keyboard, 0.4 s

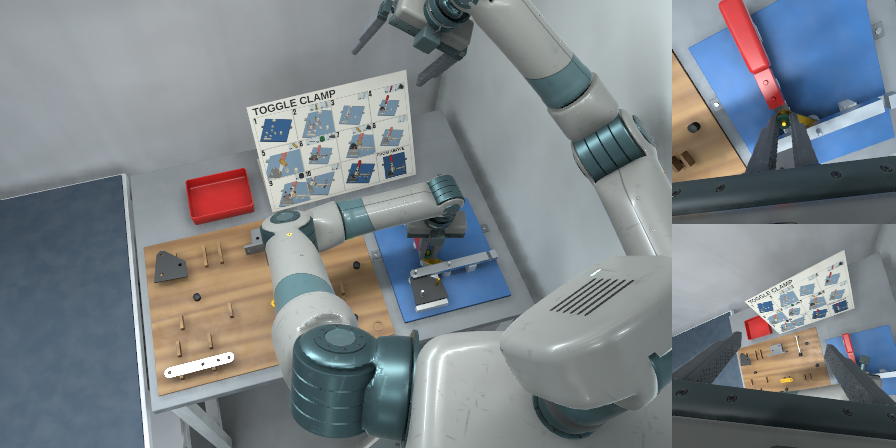R 93 735 777, -39 87 29, 88 45 -14, 128. L 214 1228 635, 0 100 0, 100 0 -1, 18. Camera 1292, -1 86 51, 100 1 0

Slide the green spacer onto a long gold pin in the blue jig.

L> d1 f9 x18
